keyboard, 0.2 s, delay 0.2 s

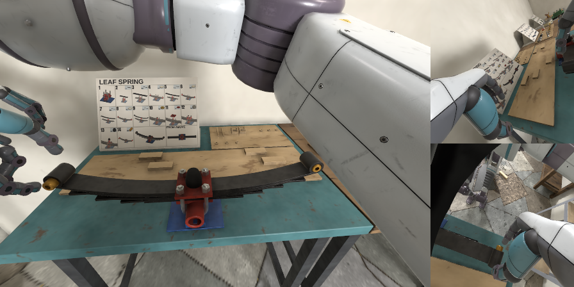R -334 202 251, 3 87 50, -8 50 -86, 35, tips 21 20 153, 21 96 154, 9 54 93. L -529 203 404, 19 97 18, -69 26 -68, 57, tips 21 -19 153, 30 -97 155, 6 -96 155. Base. Head -4 31. Camera 389, 0 52 86, 100 0 0

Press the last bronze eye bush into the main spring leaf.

R> f3 w1 i1 q3 L> x1
